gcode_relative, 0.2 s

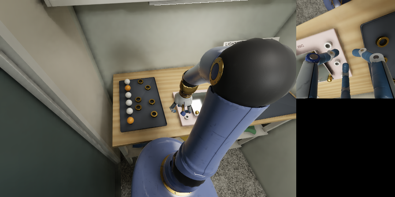R 360 -88 101, 4 -1 -100, 76 65 2, 38, tips 0 -26 146, 23 13 147, -24 14 147. Base. Camera 13 140 706, 59 -9 -80, -15 -99 0

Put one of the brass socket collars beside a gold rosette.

G91 G1 X12.5 Y43.4 Z-3.4 A-0.3 B0.9 C9.9 S38.0
